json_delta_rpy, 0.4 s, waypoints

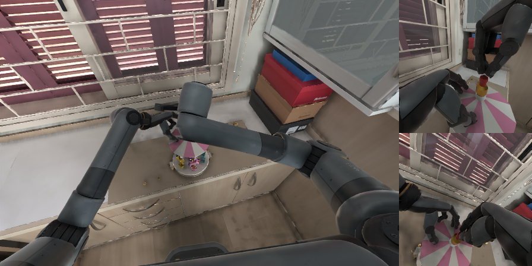R 534 -14 295, 2 11 -99, 99 -16 0, 0, tips 17 40 124, 24 55 125, 6 52 125, -13 41 67. L 558 21 214, -28 -59 -76, -85 52 -9, 56, tips 17 -11 123, 27 -83 125, 6 -83 125, -13 -40 67. Base. Camera 126 -9 730, 63 -7 -78, -12 -99 0

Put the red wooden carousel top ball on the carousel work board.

{"right": {"position": {"x": 2.5, "y": -0.3, "z": -5.8}, "rotation": {"roll": 0.1, "pitch": -0.1, "yaw": 0.1}, "grip": 0.35, "thumb": {"thumb_x": -0.1, "thumb_y": -18.8, "thumb_z": -0.2}, "index": {"index_x": 2.0, "index_y": 17.1, "index_z": -0.1}, "middle": {"middle_x": 0.0, "middle_y": 20.4, "middle_z": -0.5}, "ring": {"ring_x": -0.3, "ring_y": 0.1, "ring_z": 0.7}}, "left": {"position": {"x": -1.9, "y": -0.8, "z": -3.2}, "rotation": {"roll": -0.1, "pitch": -0.1, "yaw": 0.0}, "grip": 0.58, "thumb": {"thumb_x": -0.3, "thumb_y": -0.3, "thumb_z": 0.0}, "index": {"index_x": 0.1, "index_y": 0.9, "index_z": 0.1}, "middle": {"middle_x": 0.0, "middle_y": -0.2, "middle_z": -0.1}, "ring": {"ring_x": 0.0, "ring_y": -0.1, "ring_z": -1.3}}, "base": {"forward": 0.2, "left": 0.0, "turn_left": -0.1}}
